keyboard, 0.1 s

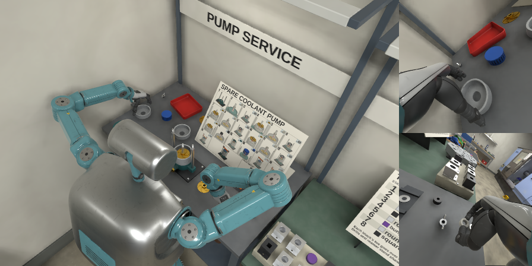R 156 1201 582, 12 99 7, 46 1 -89, 7, tips 18 30 107, 18 62 108, 7 43 65. L -286 1188 1196, 0 100 0, -60 0 -80, 96, tips 15 12 123, 24 -105 124, 6 -106 125. Base. Camera 1240, 2 76 65, 100 -3 0

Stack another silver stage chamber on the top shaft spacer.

R> a11 r15 w14 q4 x7
